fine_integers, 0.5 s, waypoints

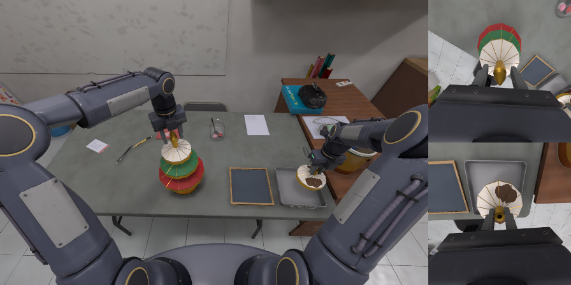R 433 -439 175, 0 0 -100, 0 -100 0, 21. L 496 137 331, 0 0 -100, 45 -89 0, 50. Base. Camera 52 -3 802, 66 -2 -75, -3 -100 0
43300,-43873,17499,-31415,5,73,2076,49629,13698,33145,30545,7197,-15,4964,0,0,0

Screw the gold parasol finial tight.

43703,-42888,13804,-31418,1,22,0,49521,13713,37173,30531,7275,-22,6982,13,11,-1
